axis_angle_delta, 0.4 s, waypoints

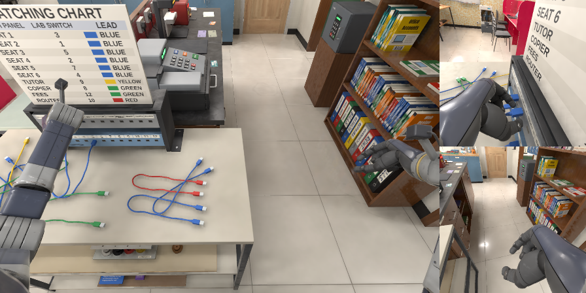R 458 -371 1058, 28 45 -85, 85 -53 0, 15, tips 15 25 124, 15 68 125, 6 43 74, -10 40 66, -22 39 59. L 685 530 997, 68 6 -73, 10 -100 1, 13, tips 15 -28 124, 15 -67 125, 7 -45 68, -10 -41 60, -22 -40 54. Base. Head 0 47. Camera 113 0 1494, 68 0 -73, 0 -100 0

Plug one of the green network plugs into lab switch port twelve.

right position: 0.0 0.0 0.0; thumb: 0.0 0.0 0.0; index: 0.0 -0.1 0.0; middle: 0.0 0.0 0.0; ring: 0.0 0.0 0.0; little: 0.0 0.0 0.0
left position: -0.6 0.0 0.7; gripper: 1.2; thumb: 0.0 0.1 0.0; index: 0.0 0.2 0.0; middle: 0.0 0.0 0.3; ring: 0.0 0.2 0.4; little: 0.0 0.0 0.5
base: 0.0 0.0 0.0
head: -0.2 -0.1
